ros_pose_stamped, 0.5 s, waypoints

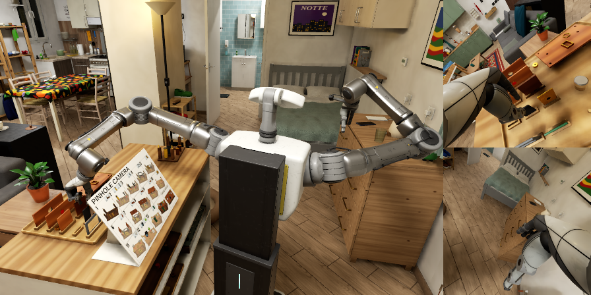R 546 -237 327, 0 0 -100, 100 0 0, 104, tips 9 -10 133, 25 112 135, 7 113 135, -11 113 131. L -273 681 105, 2 -7 -100, 26 -96 7, 11, tips 15 -31 134, 16 -70 136, 7 -48 80, -11 -43 71. Base. Camera -877 -262 808, 81 40 -42, 44 -90 0
right_pose: {position: {x: 0.5462, y: -0.2374, z: 0.3270}, orientation: {x: -0.707, y: -0.707, z: 0.001, w: 0.001}}
right_gripper: {position: 0.1037}
right_thumb: {thumb_x: 0.0088, thumb_y: -0.0100, thumb_z: 0.1331}
right_index: {index_x: 0.0249, index_y: 0.1122, index_z: 0.1349}
right_middle: {middle_x: 0.0065, middle_y: 0.1127, middle_z: 0.1353}
right_ring: {ring_x: -0.0114, ring_y: 0.1131, ring_z: 0.1314}
left_pose: {position: {x: -0.2727, y: 0.6809, z: 0.1051}, orientation: {x: 0.991, y: 0.131, z: 0.004, w: 0.034}}
left_gripper: {position: 0.0113}
left_thumb: {thumb_x: 0.0153, thumb_y: -0.0311, thumb_z: 0.1344}
left_index: {index_x: 0.0162, index_y: -0.0695, index_z: 0.1356}
left_middle: {middle_x: 0.0069, middle_y: -0.0475, middle_z: 0.0801}
left_ring: {ring_x: -0.0106, ring_y: -0.0434, ring_z: 0.0714}
base: {forward: 0.0000, left: 0.0000, turn_left: 0.000}

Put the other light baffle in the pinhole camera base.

right_pose: {position: {x: 0.5462, y: -0.2377, z: 0.3269}, orientation: {x: -0.707, y: -0.707, z: 0.000, w: 0.000}}
left_pose: {position: {x: -0.2725, y: 0.6801, z: 0.0758}, orientation: {x: 0.991, y: 0.131, z: 0.004, w: 0.034}}
left_thumb: {thumb_x: 0.0153, thumb_y: -0.0309, thumb_z: 0.1344}
left_index: {index_x: 0.0159, index_y: -0.0699, index_z: 0.1357}
left_middle: {middle_x: 0.0068, middle_y: -0.0474, middle_z: 0.0800}
left_ring: {ring_x: -0.0106, ring_y: -0.0436, ring_z: 0.0715}
base: {forward: 0.0000, left: 0.0000, turn_left: -0.001}
